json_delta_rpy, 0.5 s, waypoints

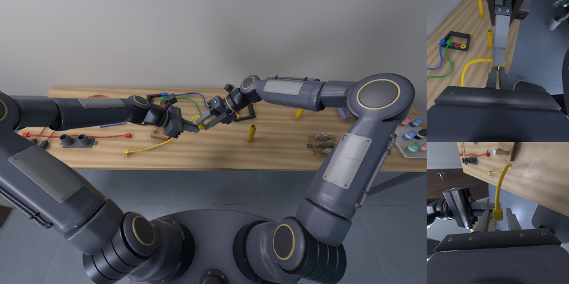R 470 47 257, -16 76 -63, 13 -62 -78, 36. L 462 75 240, 16 -77 -62, -98 -20 0, 6. Base. Camera 44 2 785, 55 1 -84, 1 -100 0

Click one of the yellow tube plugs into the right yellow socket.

{"right": {"position": {"x": 0.0, "y": -0.6, "z": -0.3}, "grip": 0.00}, "left": {"position": {"x": 0.6, "y": -0.4, "z": 0.5}, "grip": 0.00}, "base": {"forward": 0.0, "left": -0.4, "turn_left": 0.0}}
